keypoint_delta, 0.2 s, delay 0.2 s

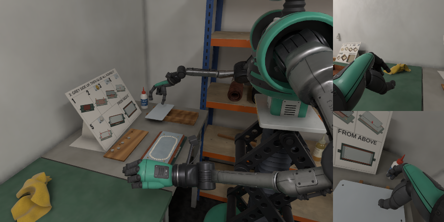R -61 498 1210, -24 96 -17, -83 -11 55, 66, tips 15 6 124, 24 87 125, 7 87 125, -10 40 65, -22 39 60. L -107 448 522, -69 57 45, 72 59 37, 14, tips 15 -27 124, 15 -67 126, 7 -44 74, -10 -40 66, -21 -39 60. Base. Camera 579, 0 43 90, 100 1 0

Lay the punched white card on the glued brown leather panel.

R491521446544504555534513517t500500500i500500500m500500500r500500501l500500500 L500500500503503502496498498t500500500i500500500m500500500r500500499l500500500
